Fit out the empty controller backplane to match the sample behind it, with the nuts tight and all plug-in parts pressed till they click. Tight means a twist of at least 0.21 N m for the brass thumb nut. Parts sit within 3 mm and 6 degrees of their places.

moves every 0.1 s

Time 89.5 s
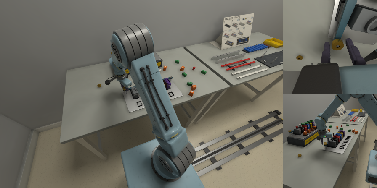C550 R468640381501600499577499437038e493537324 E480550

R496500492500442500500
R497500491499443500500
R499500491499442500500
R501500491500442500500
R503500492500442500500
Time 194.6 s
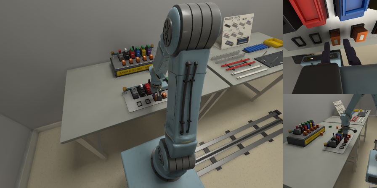C550 R520641363500600499594500535032e526524316 E480550

R500456506
R499458514500500500503
R498473532500498500500
R497489548500497500500
R496503559499497500500
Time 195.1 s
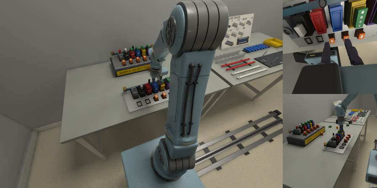C550 R519624379500600499593500538035e527522312 E480550

R497509559500497500500
R497512560501497500500
R496513560501497500500
R496512560500497500500
R496513560500497500500
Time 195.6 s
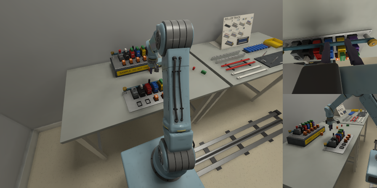C550 R518630408501600499591500542035e525537338 E480550

R496512559501497500500
R496512556501497500500
R497515552
R498518544501498500500
R499518530
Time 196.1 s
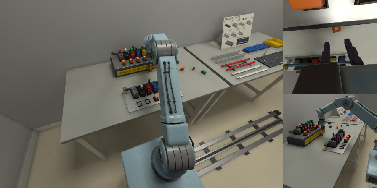C550 R516638438501600500588499547035e523561359 E480550

R499516515
R499509505
hold
hold
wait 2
R500504501500499501500
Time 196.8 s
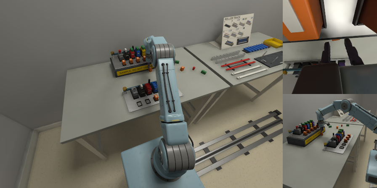C550 R516641441501600500588499547035e523566362 E480550

R500509503499498501500
R500515504
R499518504
R500515503
R501510502
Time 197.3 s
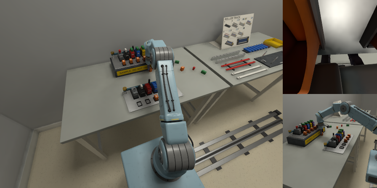C550 R516648442500600499587500549035e523572365 E480550

R502506501
R501502500
R500500500
R500499500500500500465
R500500500
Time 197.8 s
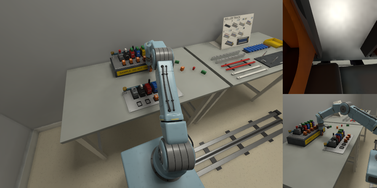C550 R516650442500600499587500549034e523572366 E480550

hold
hold
hold
hold
hold
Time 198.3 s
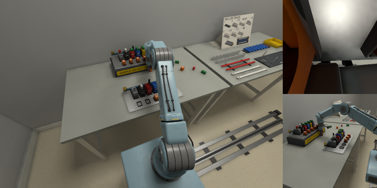C550 R516650442500600499587500549021e523572366 E480550

hold
R500494500
R500486500
R500474500
R500464499
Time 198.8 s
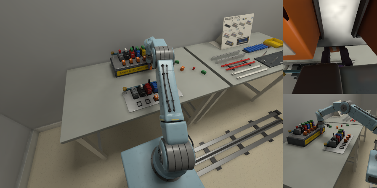C550 R516642442500600500587500549021e523570364 E480550

R500457495
R499458487
R497469473500501500500
R496481460500502500500
R495490450500503500500
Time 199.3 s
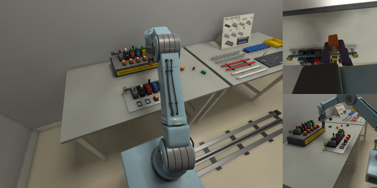C550 R515625429500600500588500547021e523553353 E480550

R495496446500503500500
R495499443500503500500
R494500443499503500500
R494500441499503500500
R495501441499503500500
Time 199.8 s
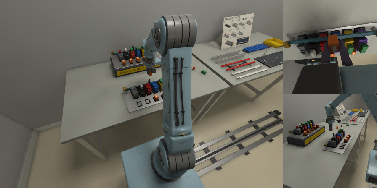C550 R512625398500600500591500541021e523532331 E480550

R494500442500503500500
R494500442500503500500
R494501442499503500500
R495503444499503500500
R495511452
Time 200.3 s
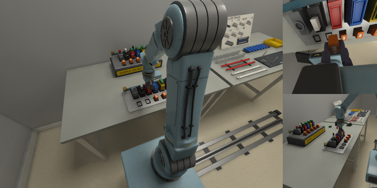C550 R509626367500600501593500536021e523521309 E480550

R496520463499502500500
R497529478
R499533489
R500528497
R500520499
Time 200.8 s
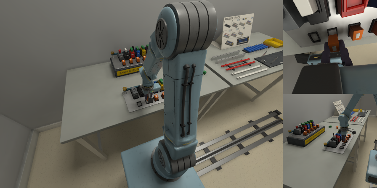C550 R508640358500600499594501535021e521522312 E480550

R500511500
R500504500
hold
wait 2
R500504500
R500508500500500499500
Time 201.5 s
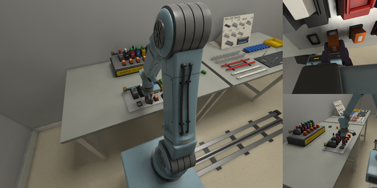C550 R508643358500600499594500535021e520524315 E480550

R500509500
R500508500
R500508500
R500509501
R500511501
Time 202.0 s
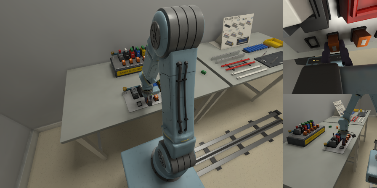C550 R508647358501600500594499535021e518525318 E480550

R500512501
R500510501
hold
hold
R500504501
R500499501
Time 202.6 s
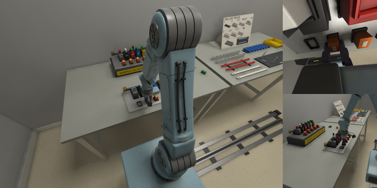C550 R508647358501600500594499535021e518526319 E480550

R500498500
hold
hold
R500500501
R500501501500500500511
hold
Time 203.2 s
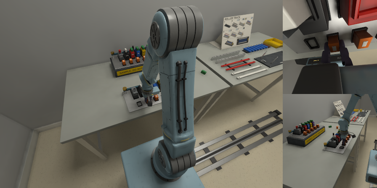C550 R508647358500600499594500535023e519526319 E480550

hold
hold
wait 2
R498500499
R496500498
R497496499
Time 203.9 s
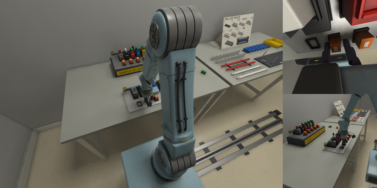C550 R507647358501600499594500535032e518526318 E480550

R499489500
R500481500
R500475499
R500479499
R500486500
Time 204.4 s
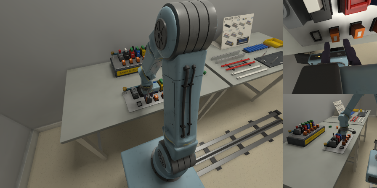C550 R507638358501600499594500535032e520522310 E480550

hold
R500498500
hold
hold
R500500500 B500498500
B500491500
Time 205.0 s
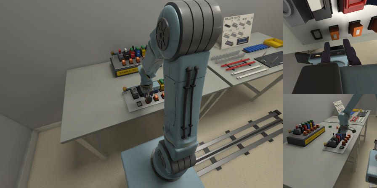C550 R507636358501600499594500535032e521521309 E480550

B500480500
B500469500
B500460500
B500452500
B500445500
